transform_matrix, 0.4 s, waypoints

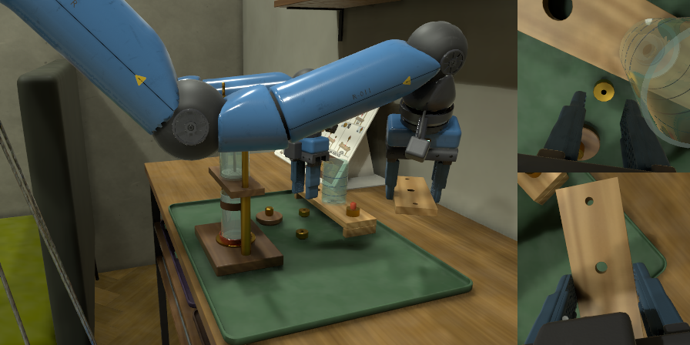R 662 -259 155, 19 29 -94, 84 -54 0, 57. L 619 34 66, 0 0 -100, 25 -97 0, 36. Base. Camera 215 -788 378, 32 90 -29, 94 -34 0
right matrix: 0.502 0.844 0.187 0.662 0.794 -0.536 0.286 -0.259 0.342 0.005 -0.940 0.155; gripper: 0.057
left matrix: 0.967 0.253 0.000 0.619 0.253 -0.967 0.000 0.034 0.000 0.000 -1.000 0.066; gripper: 0.036
base: 0.000 0.000 0.000

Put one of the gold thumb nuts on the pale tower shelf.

right matrix: 0.502 0.844 0.187 0.662 0.794 -0.536 0.287 -0.259 0.342 0.005 -0.940 0.155; gripper: 0.048
left matrix: 0.967 0.254 0.001 0.619 0.254 -0.967 0.000 0.036 0.001 0.000 -1.000 0.021
